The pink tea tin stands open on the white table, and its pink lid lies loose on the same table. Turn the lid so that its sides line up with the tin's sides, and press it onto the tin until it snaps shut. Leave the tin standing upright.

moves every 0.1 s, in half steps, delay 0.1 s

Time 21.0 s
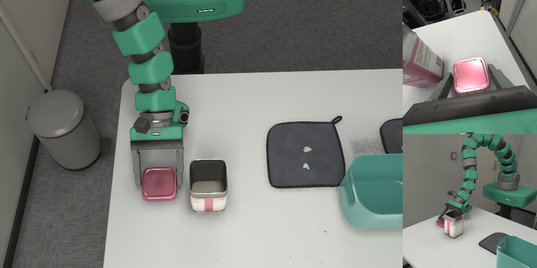C560 R475694330503563422400500496081e449600399

hold
R501478502e511480502
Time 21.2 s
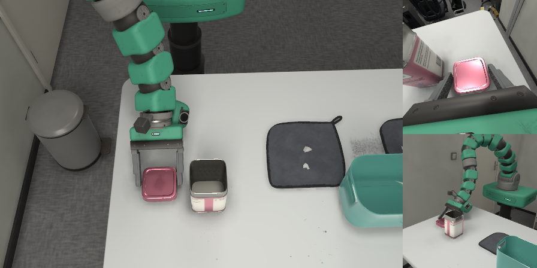C560 R475694330503563422400500496081e449600399

R501452502e514456509
R501420502e518428523
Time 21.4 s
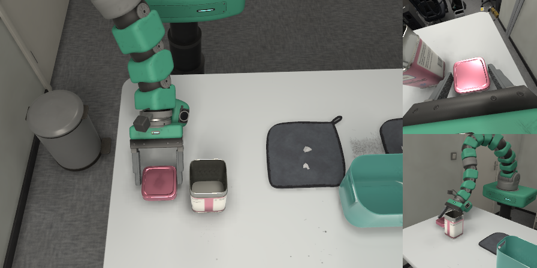C560 R475691330503563422400500496081e449598399

R501400502498500501500e522412534
R504384500
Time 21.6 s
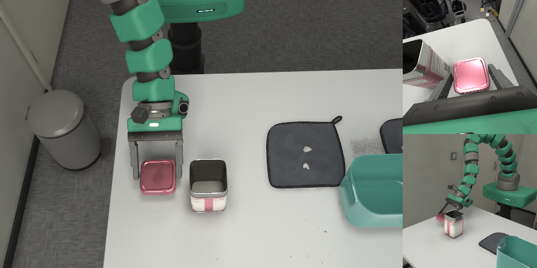C560 R475679330503563422400500497081e452585404

R512388504496502500500
R535402512491502499500
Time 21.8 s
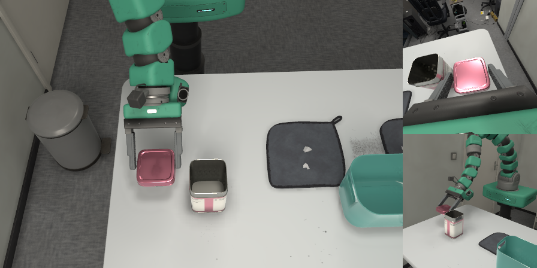C560 R476670330502562422400500497081e454580406

R560428522489500500500e554454533
R585468531489500500500e566484515
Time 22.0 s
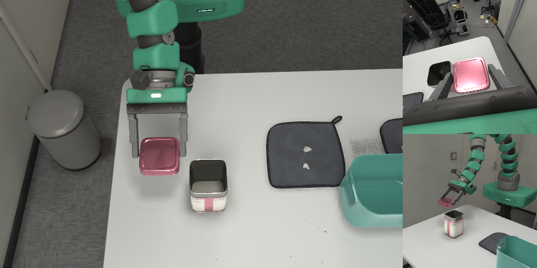C560 R480661332502559420400500498081e458572411

R595500536491500499500e568508499
R587514535
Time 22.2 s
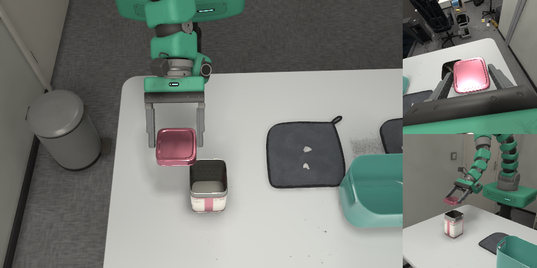C560 R490659335502557418400500498081e465569413

R568514527e566506494
R543508518e567496496
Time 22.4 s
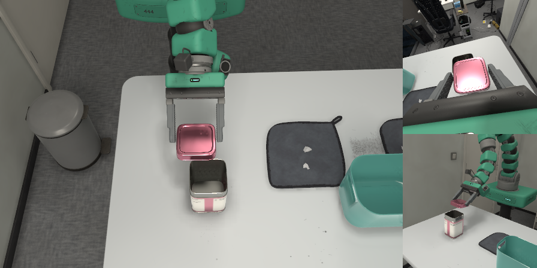C560 R498660339502556417400500498081e472571412

R523504510e558490499
R508500505e532494500
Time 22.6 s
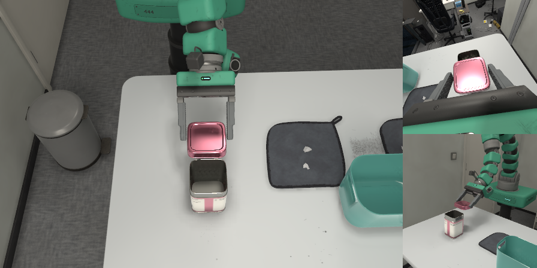C560 R502661340502556417400500498081e479570412

hold
hold
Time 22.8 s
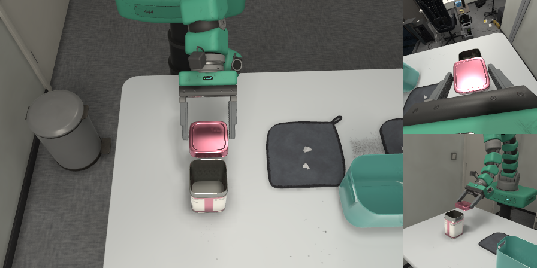C560 R503662340502556417400500498081e483569412

hold
hold
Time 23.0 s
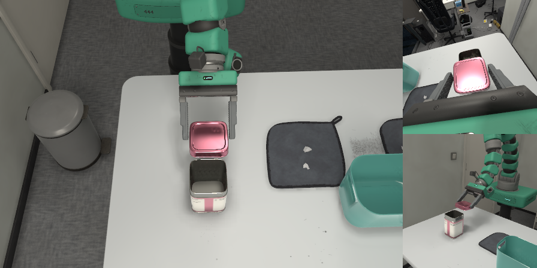C560 R503662340502556417400500498081e483569412

R499500470500498500500e481514479
R498502439e475522463
